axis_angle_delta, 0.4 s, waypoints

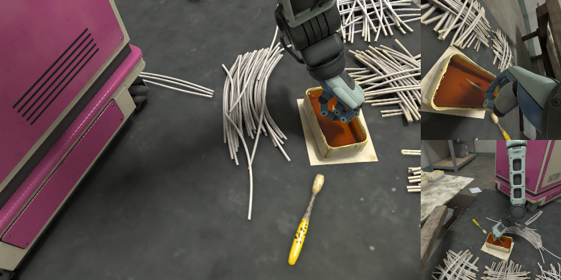R 764 330 61, -3 -35 -94, 98 16 -9, 0, tips 15 32 90, 17 44 92, 5 38 54, -8 35 48, -18 35 43. Camera 772 -73 638, -31 39 -87, 87 48 -10

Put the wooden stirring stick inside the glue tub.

position: 0.1 0.0 -0.6; rotation: 0.65 -0.75 0.11 0.1; thumb: 0.0 -0.1 0.0; index: 0.0 0.1 0.0; middle: 0.0 0.0 0.0; ring: 0.0 0.0 0.0; little: 0.0 0.0 0.0
